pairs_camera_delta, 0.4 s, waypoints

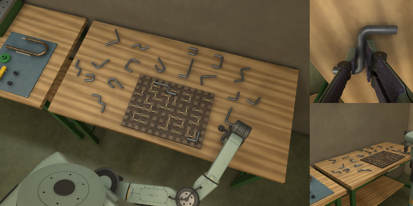R 371 212 1322, 3 39 92, 67 -69 27, 13. Base. Camera 1332, -3 -39 -92

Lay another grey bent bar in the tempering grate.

position x=-5 y=-13 z=-28 rotation rx=+0.0 ry=+0.2 rz=+0.5 grip=-13
